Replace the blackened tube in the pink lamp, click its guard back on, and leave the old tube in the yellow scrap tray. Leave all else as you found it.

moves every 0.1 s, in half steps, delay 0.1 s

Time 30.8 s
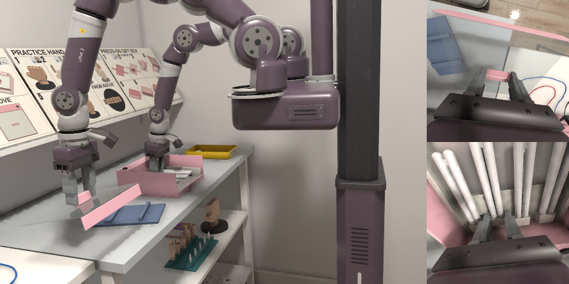C512 R442600575484599506464500407031e484482563 L418573454495600502463500407049e456456453

R491502507 L501498502
R493502504
hold
R495502504
R497502503
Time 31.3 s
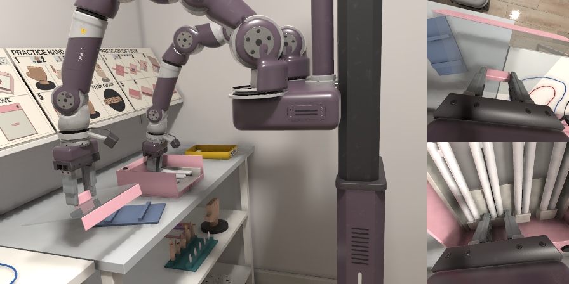C512 R440600576484598507463500407031e484484563 L419573454495600502463500407049e456456453

R499502502
hold
R499502502500500500500
hold
hold
R499502502500500500514
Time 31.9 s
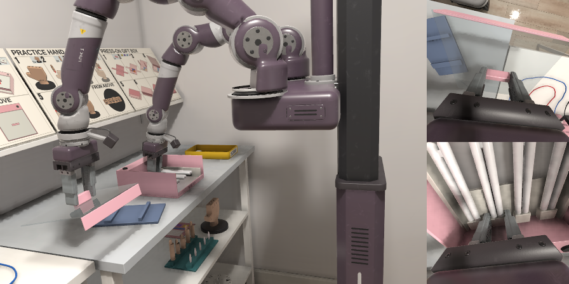C512 R440600576483598507463500407031e484483563 L418573454495600502463500407049e456456453

R499502502500500500509
hold
hold
R504494499 L505496503
R506482498 L510496514
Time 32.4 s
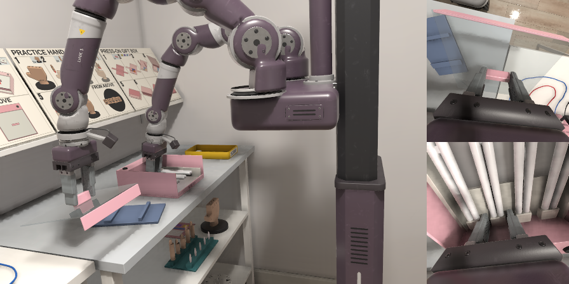C512 R439600577484598507463500407040e484484563 L418573454495600502463500407049e456456453

R506466498 L514496529501500502500
R510444499 L522496550
R514428498 L530496570501500504500
R521422500 L537496587500500506500
R527426509 L540496597500500506500
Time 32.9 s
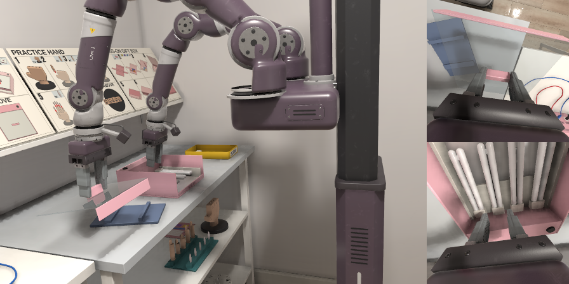C512 R441587576483598507463500407040e486473562 L423573467492600502463498407049e459454461

R539446528499500496500 L542496598501502504500
R551466548498500494500 L542496596501502502500
R564480565496500495500 L542496598499502502500
R574486577496502495500 L543496600499500504500
R577486580498502494500 L542496598502500506500
